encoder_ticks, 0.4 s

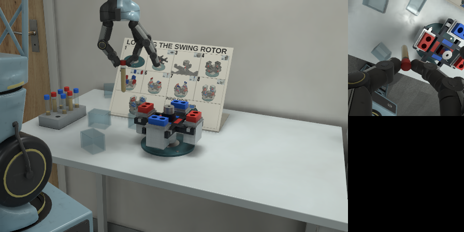R joints -10 1 14 110 -3 68 71, 527 190 261, 4 -3 -100, 69 -72 5, 13, tips 0 -20 176, 30 95 176, 0 17 178, -30 99 175. Torso joints 321. Base. Camera -213 -663 514, 70 61 -36, 67 -74 3
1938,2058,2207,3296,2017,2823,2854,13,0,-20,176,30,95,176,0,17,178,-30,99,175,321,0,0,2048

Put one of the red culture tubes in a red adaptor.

1988,2074,2156,3278,2007,2831,2864,0,0,-14,174,30,95,176,0,6,174,-30,99,175,321,0,0,2048
